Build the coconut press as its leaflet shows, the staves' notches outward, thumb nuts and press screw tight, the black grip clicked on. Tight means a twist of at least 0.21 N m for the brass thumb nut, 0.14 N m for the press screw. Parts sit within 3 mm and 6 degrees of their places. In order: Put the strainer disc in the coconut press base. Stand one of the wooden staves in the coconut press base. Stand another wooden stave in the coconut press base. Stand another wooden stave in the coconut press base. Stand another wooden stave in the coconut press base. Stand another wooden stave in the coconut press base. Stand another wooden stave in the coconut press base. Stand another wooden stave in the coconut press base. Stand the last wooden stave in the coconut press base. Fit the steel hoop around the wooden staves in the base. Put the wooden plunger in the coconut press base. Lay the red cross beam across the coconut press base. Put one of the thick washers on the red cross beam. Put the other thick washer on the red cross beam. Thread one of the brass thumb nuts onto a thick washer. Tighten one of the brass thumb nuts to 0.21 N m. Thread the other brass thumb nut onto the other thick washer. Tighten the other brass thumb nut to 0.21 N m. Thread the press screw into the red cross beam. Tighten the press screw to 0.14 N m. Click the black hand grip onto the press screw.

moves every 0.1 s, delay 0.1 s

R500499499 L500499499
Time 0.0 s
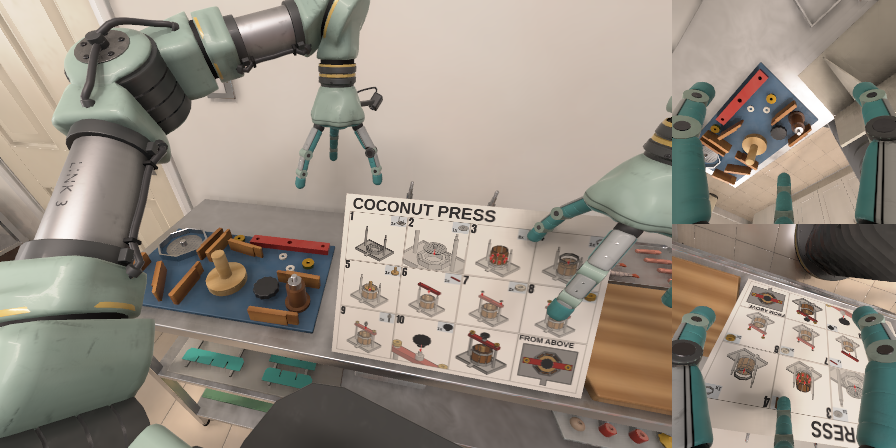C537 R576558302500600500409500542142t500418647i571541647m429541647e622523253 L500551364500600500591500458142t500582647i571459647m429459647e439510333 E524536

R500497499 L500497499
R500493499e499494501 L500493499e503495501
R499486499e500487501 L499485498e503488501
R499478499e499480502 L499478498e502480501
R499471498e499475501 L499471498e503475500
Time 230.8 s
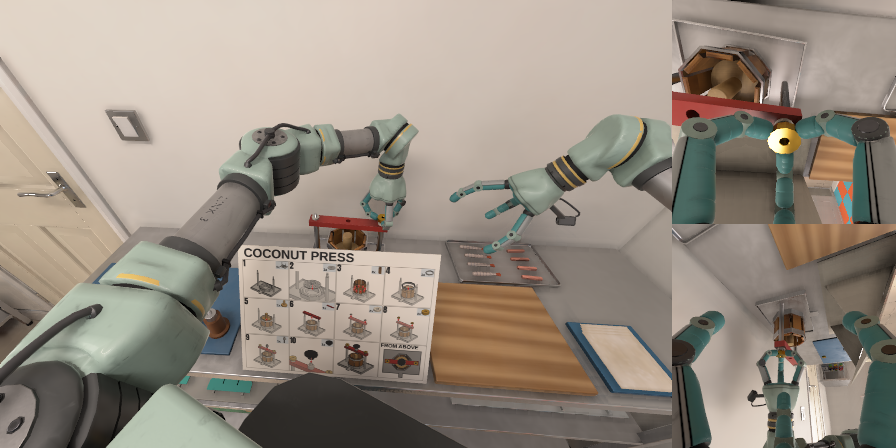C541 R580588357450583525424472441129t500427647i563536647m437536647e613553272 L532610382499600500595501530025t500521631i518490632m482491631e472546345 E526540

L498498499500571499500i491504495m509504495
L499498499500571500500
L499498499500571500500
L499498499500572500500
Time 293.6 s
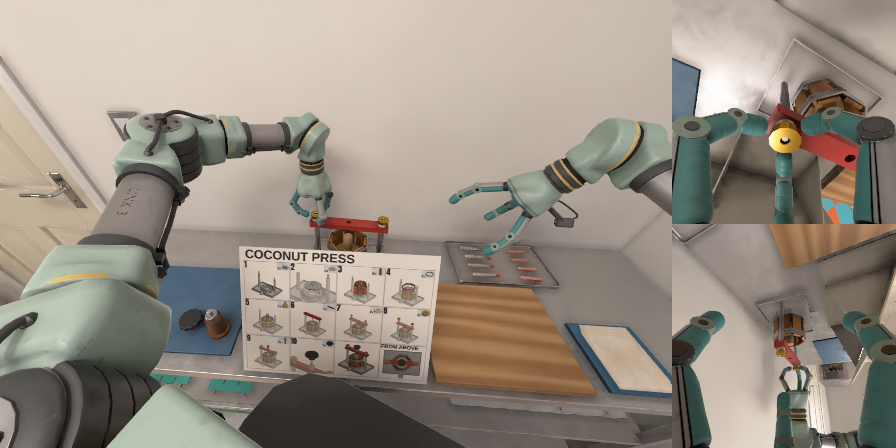C541 R580589357450583525424472441129t500427647i563536647m437536647e613554272 L485611390500600500536500593037t500527633i523487632m477487633e431541344 E526540

L501499498500430500500
L501499498500430500500
L500499498500430500500
L501498499500430500500
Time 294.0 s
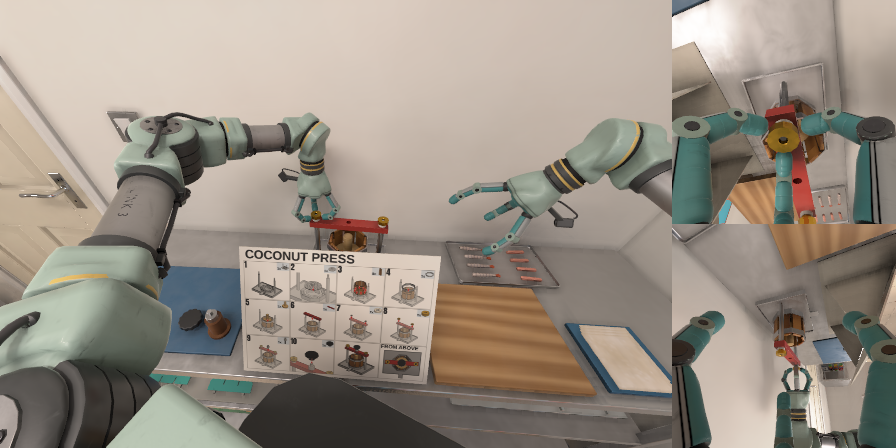C541 R580589357450583525424472441129t500427647i563536647m437536647e613554272 L486612390500600500454500589037t500527633i523487632m477487633e431543344 E526540

L501498498500430500500
L501498498500430500500
L500499498500430500500
L500498499500429500500
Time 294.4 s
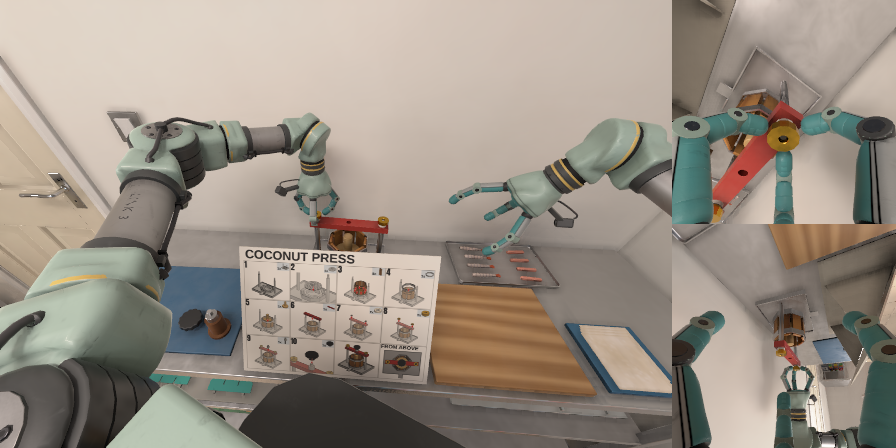C541 R580589357450583525424472441129t500427647i563536647m437536647e613554272 L486612390501600500406500535037t500527633i523487632m477487633e431545345 E526540

L500499499500431500500
L500499499500438500500
L500499499500449500500
L500498498500467500500
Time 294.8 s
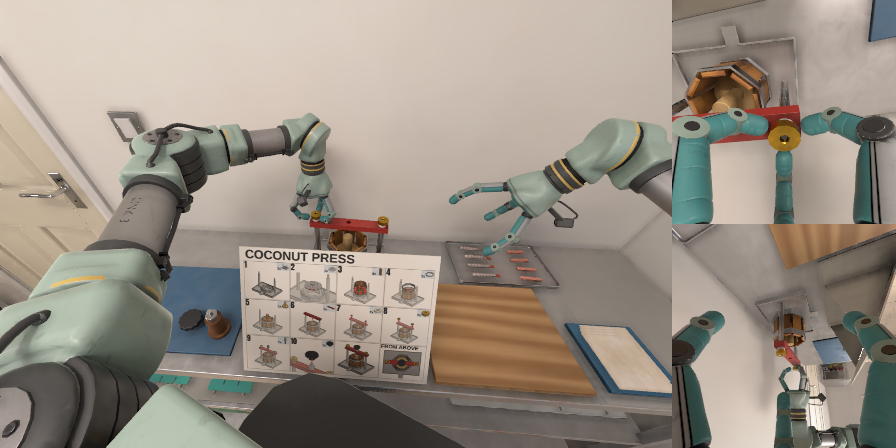C541 R580589357450583525424472441129t500427647i563536647m437536647e613554272 L486612390500600500410501457037t500527633i523487632m477487633e430547345 E526540

hold
hold
hold
L500498499500500500500
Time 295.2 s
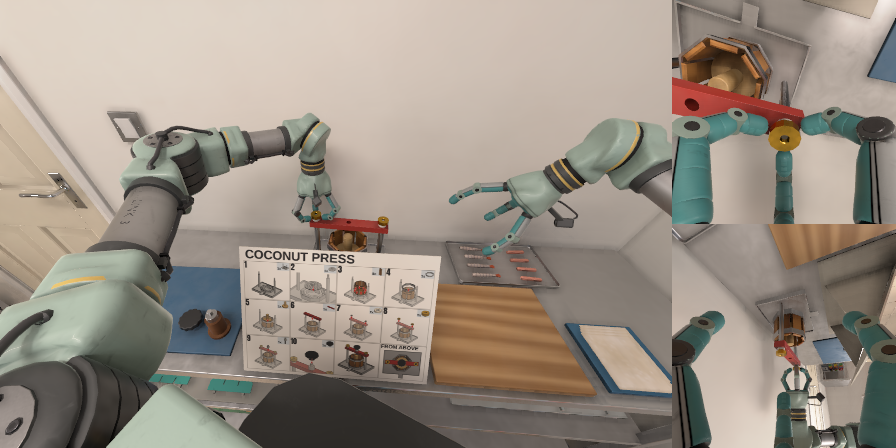C541 R580589357450583525424472441129t500427647i563536647m437536647e613554272 L486612390500600500421500439037t500527633i523487632m477487633e430548345 E526540

hold
hold
L500499498500501500500t500495500i496502500m504502500
L500498498500504500500t500494500
L501498497500516500500i496502500m505503500
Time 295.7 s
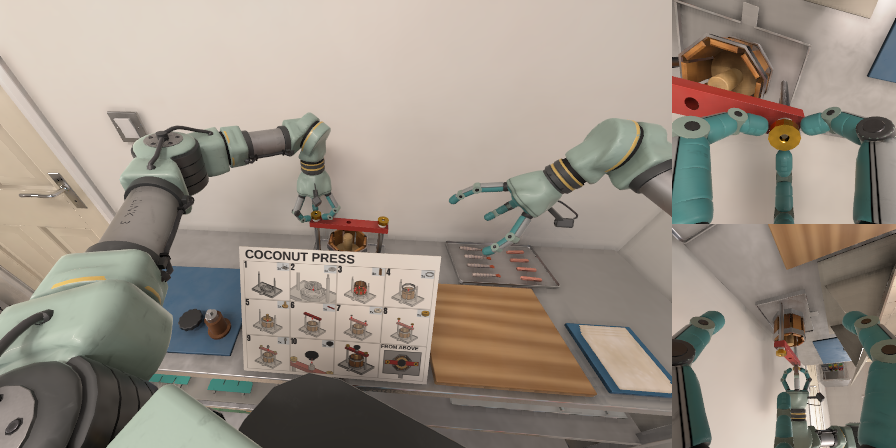C541 R580589357450583525424472441129t500427647i563536647m437536647e613554272 L486612390500600500420500440033t500524633i521488632m479488633e430548345 E526540

L501498497500530500500t500501500i499500500m505503500
L501499497500547500500t500499498i496502498m503502498
L500499498500559500500t500493495i490506493m509505493
L500499498500566500500t500488493i485509489m515508489
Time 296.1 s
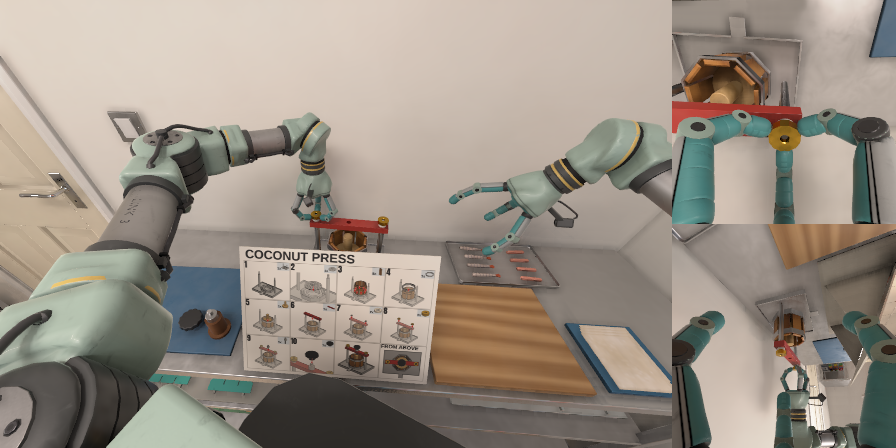C541 R580589357450583525424472441129t500427647i563536647m437536647e613554272 L486612390500600500403500474027t500523632i518489632m482491632e431547345 E526540

L500498498500568500500t500490494
L500497498501569500500t500490495i485510490m515508490
L500497497501569500500t500489494i484510489m515508489
L500497497500569500500
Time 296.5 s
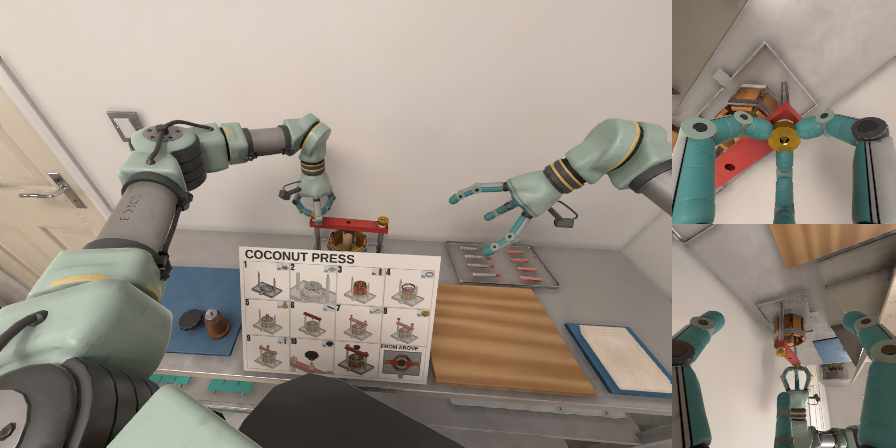C541 R580589357450583525424472441129t500427647i563536647m437536647e613554272 L486612389500600500415500553024t500521631i517489631m483491631e431544344 E526540

L499497498500569500500m516508489
L499497498500569500500i485510489
L499497498500569500500
L499497498500568500500
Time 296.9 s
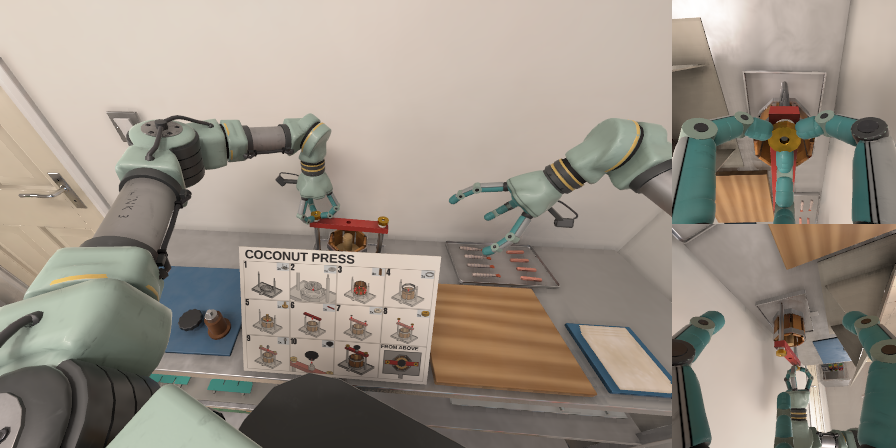C541 R580589357450583525424472441129t500427647i563536647m437536647e613554272 L486612389500600500482500598024t500521631i517489631m483491631e431542344 E526540

L499497499500568500500
L499497499500569500500
L499497499500569500500
L499497500500569500500
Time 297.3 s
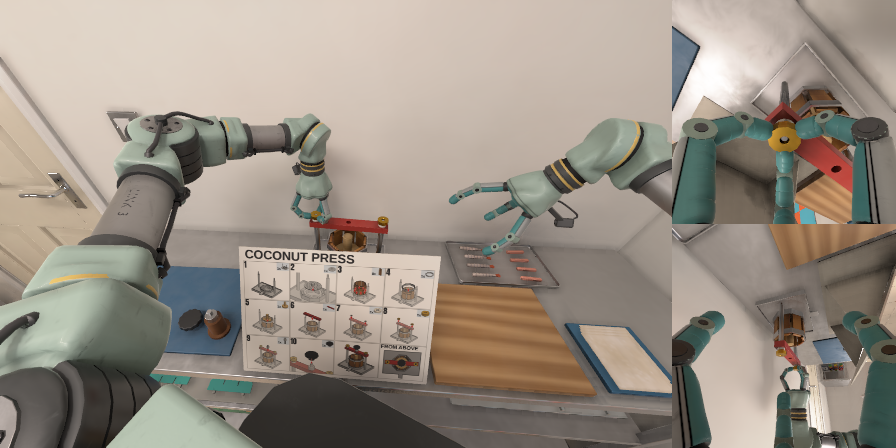C541 R580589357450583525424472441129t500427647i563536647m437536647e613554272 L485612389499600500568501573024t500521631i517489631m483491631e431541344 E526540

L499497500500567500500
L499497500500561500500
L500497500500553500500
L500497499500545500500
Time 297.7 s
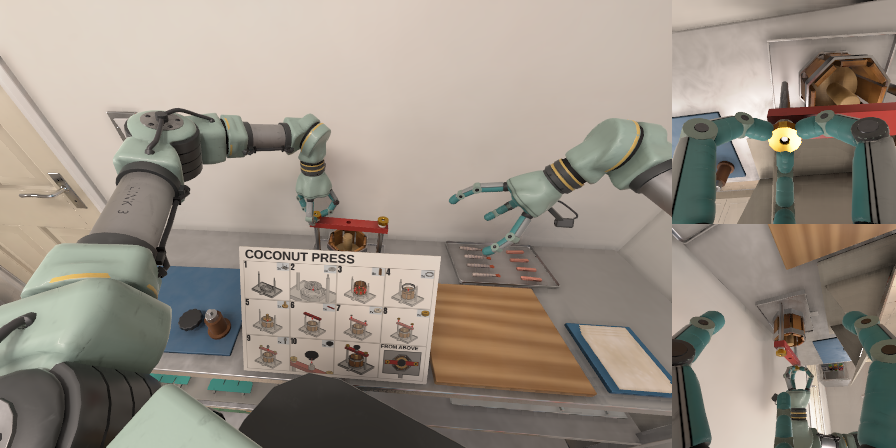C541 R580589357450583525424472441129t500427647i563536647m437536647e613554272 L485612389499600500599501515024t500521631i516489631m482492631e432540344 E526540

L500497499500540500500
L500497499500538500500i486511489m517506489
L500497499500537500500
L500497499500537500500
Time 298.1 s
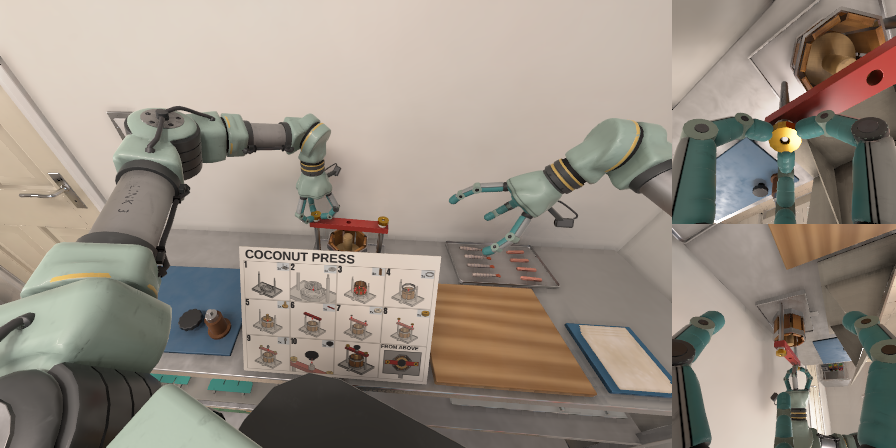C541 R580589357450583525424472441129t500427647i563536647m437536647e613554272 L485612389499600500594500467024t500521631i516489631m482492631e432539344 E526540

L500497499500536500500
L500497499500529500500
L500496500501521500500t500489493i488514489m519503489
L500496500501515500500
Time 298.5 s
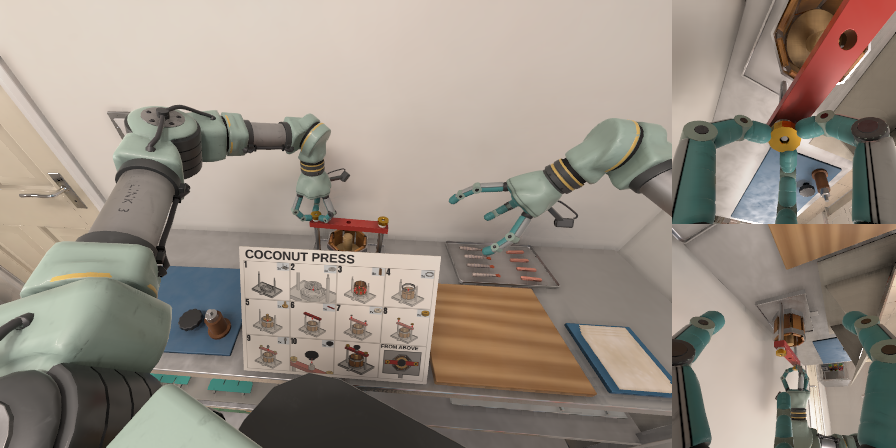C541 R580589357450583525424472441129t500427647i563536647m437536647e613554272 L485612390500600500573500432024t500521631i514486631m481496631e433538344 E526540

L501496500501513500500i490517489m519499489
L501496500500513500500
L501496500500513500500
L501497499500513500500t500488493i491518489
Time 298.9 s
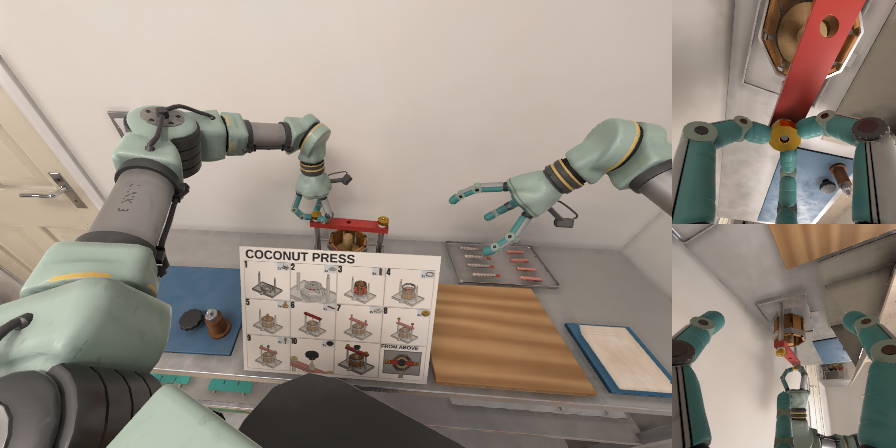C541 R580589357450583525424472441129t500427647i563536647m437536647e613554272 L485612390500600500563500423023t500522632i513486631m484492631e433538344 E526540

L501496499501513500500
L500498498500498500500
Li492519489m516503490
hold
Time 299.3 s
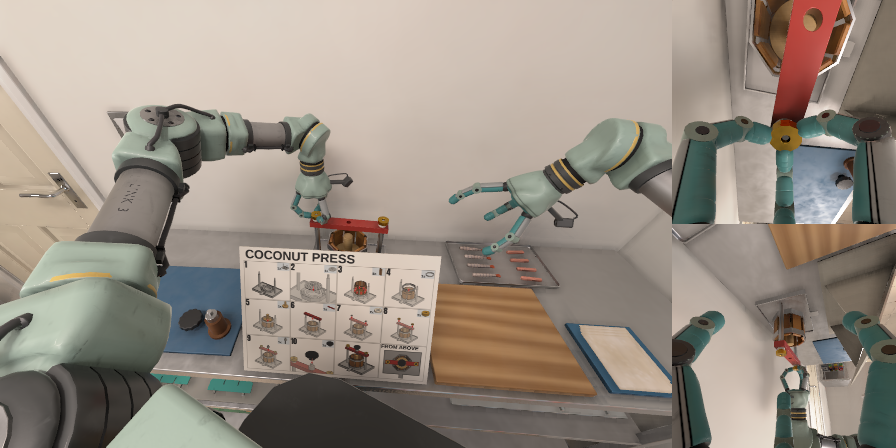C541 R580589357450583525424472441129t500427647i563536647m437536647e613554272 L485612390500600500558500419023t500522632i514487631m485491631e432538344 E526540

L501498498
hold
Lt500491495i493511493m510503494
Lt500498499i498503499m503501499
L502497498t500501500i501500500m499500500
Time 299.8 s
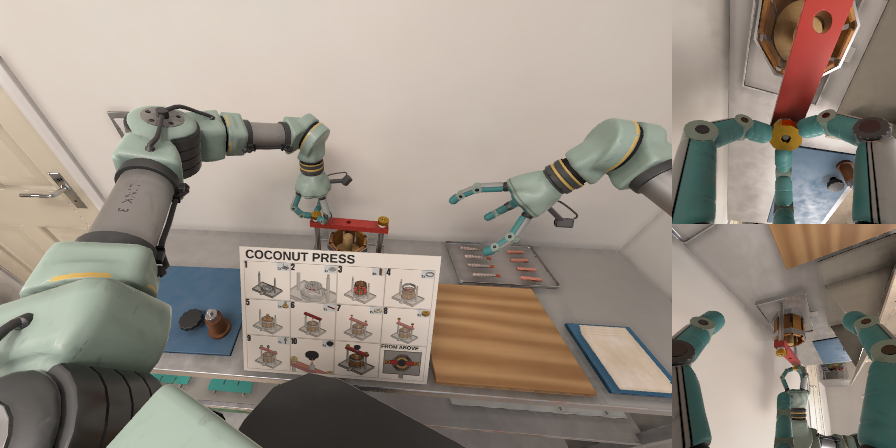C541 R580589357450583525424472441129t500427647i563536647m437536647e614554272 L485612390500600500561500421024t500523632i515487631m485491631e432538344 E526540

Lt500502500i502500500m498499500
L501498498t500503500i503499500m498498500
Lt500505500i506498500m495496500
Li508498500m493495500
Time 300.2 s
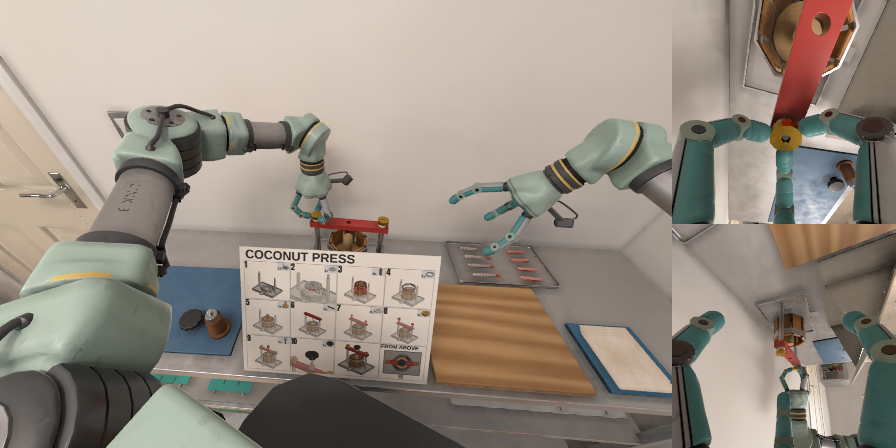C541 R580589357450583525424472441129t500427647i563536647m437536647e613554272 L485612390500600500561500420030t500526632i517486631m481490632e433538344 E526540

Li507500501
Lm497498501
L500498498
L500493498500499500500
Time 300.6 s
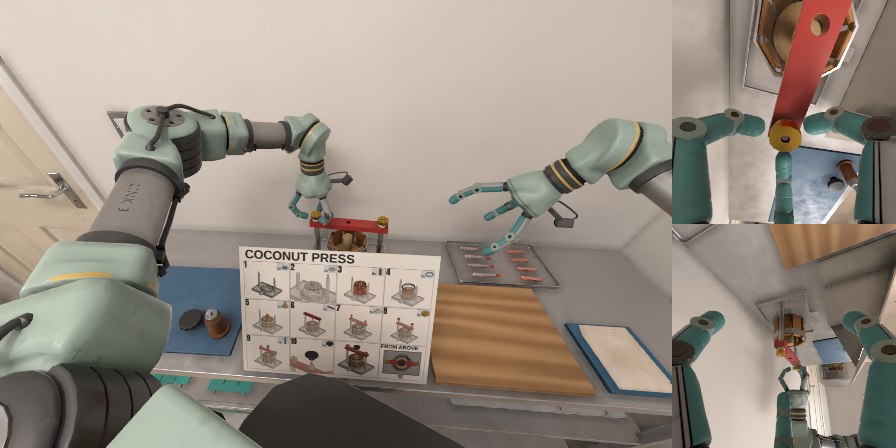C541 R580589357450583525424472441129t500427647i563536647m437536647e613554272 L485612390500600500560500420042t500529632i524485632m475485632e432538344 E526540

L500481498500496500500
L497465497500490500500
L492449492500482500500
L482442483500474500500
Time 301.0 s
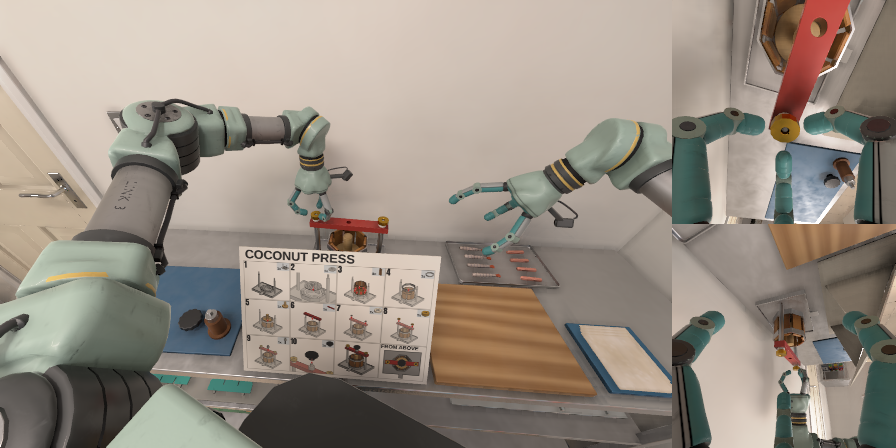C541 R580589357450583525424472441129t500427647i563536647m437536647e613554272 L485605389500600500566500425042t500530632i525485632m475485633e431533342 E526540

L469449469500467500500
L457464458500461501500
L451480450500459501500
L449490447500458501500
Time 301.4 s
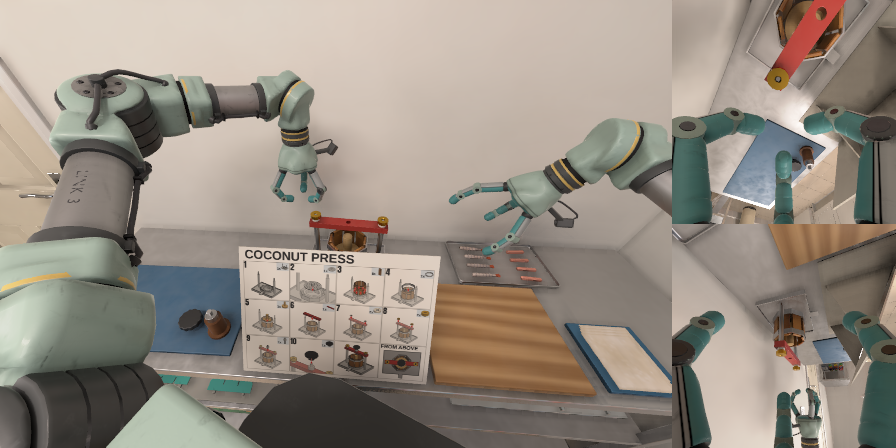C541 R580589357450583525424472441129t500427647i563536647m437536647e613554272 L474589379500600500590500457042t500530632i525485632m475485633e414526335 E526540

L449496445499459500500
L449497445499459500500
L449498446499459500500
L448499447499459501500
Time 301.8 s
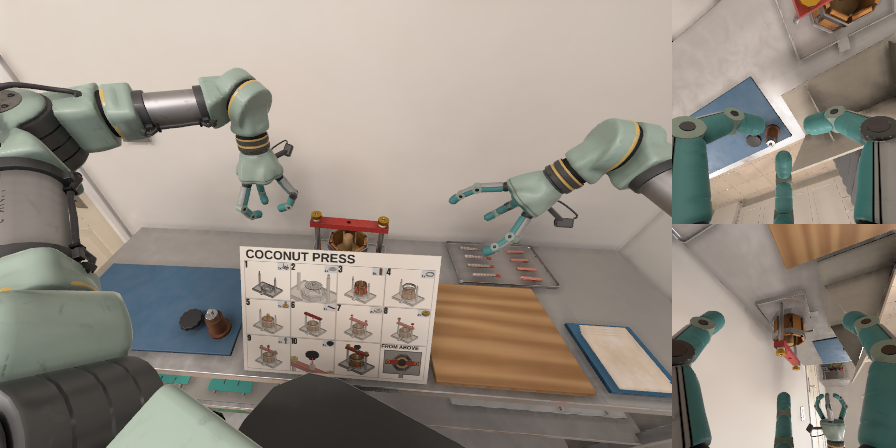C541 R580589357450583525424472441129t500427647i563536647m437536647e614554273 L456587361500600500600500505042t500530632i525485632m475485633e393532322 E526540

L448503448499458501500
L450510450499457501500
L453520453499456501500
L457531458499457501500
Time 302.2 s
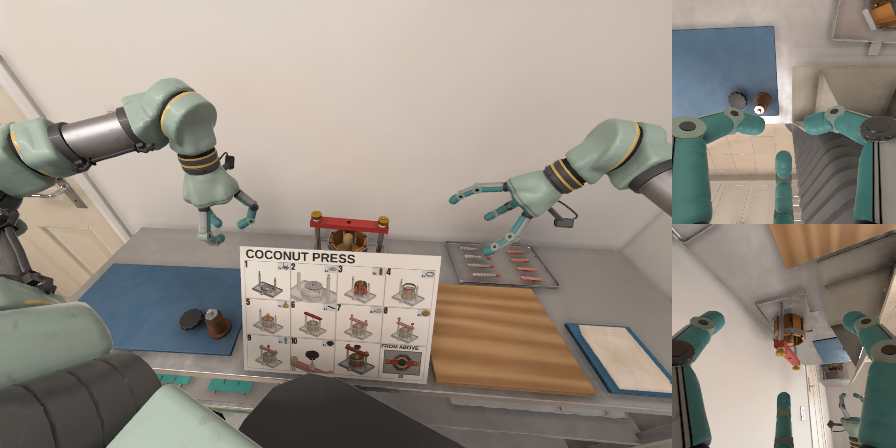C540 R580589357450583525424472441129t500427647i563536647m437536647e614554273 L436590342500600500581500559042t500530632i525485632m475485633e376547308 E526540

L463545464499458501500
L471556471499460501500
L480565479500465501500
L489566486500471501500e491518475
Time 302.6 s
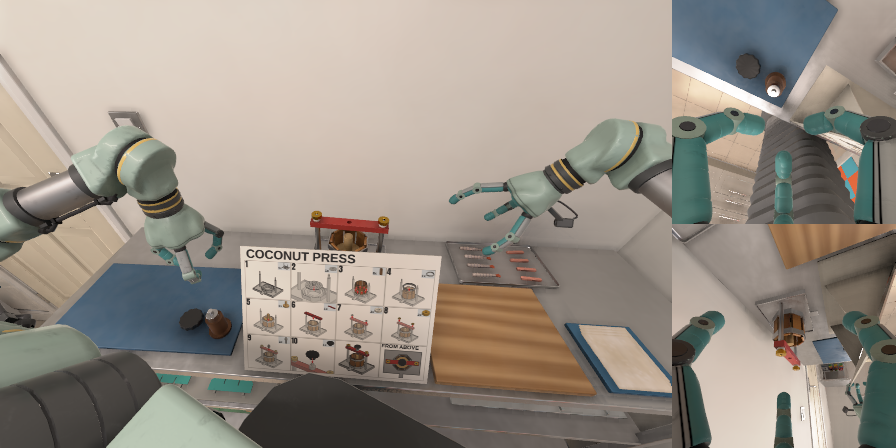C540 R580589357450583525424472441129t500427647i563536647m437536647e614554273 L426606333500600499549501587042t500530632i525485632m475485633e368564293 E526540

L495557491500478500500e495504485
L499542494500484500500e497493495
L501523497
hold
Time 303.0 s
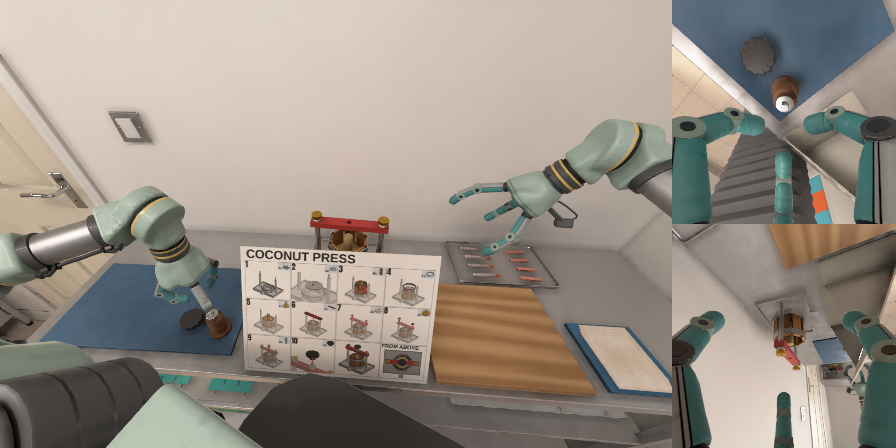C540 R580589357450583525424472441129t500427647i563536647m437536647e614554273 L423625330500600499524501597042t500530632i525485632m475485633e367565289 E526540

hold
hold
L500498498
L500502499
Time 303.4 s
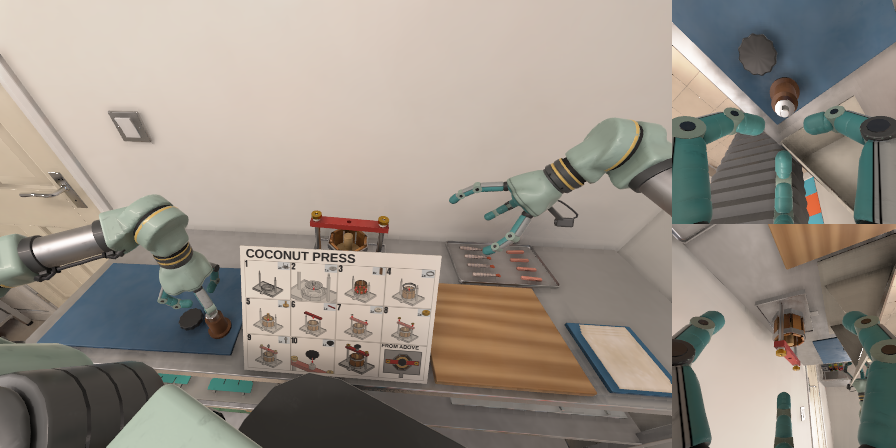C540 R580589357450583525424472441129t500427647i563536647m437536647e614554273 L424626330500600499523501597042t500530632i525485632m475485633e367565289 E526540

L500513499
L500525500e502491508
L500533500e502488510
L501533500501500500500e504488513
